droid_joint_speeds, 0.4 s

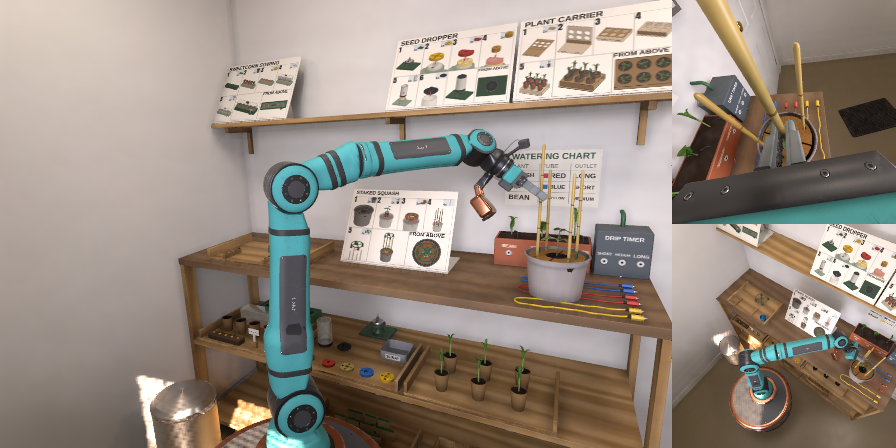R joints 43 -2 90 -36 52 -132, 518 -564 298, 16 -77 -61, -98 -19 0, 6. Base. Camera -769 -604 501, 86 46 -22, 47 -88 -5

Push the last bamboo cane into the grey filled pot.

[0.00, 0.00, 0.04, -0.02, -0.03, 0.03, 1.00, 0.000, 0.000, 0.000]
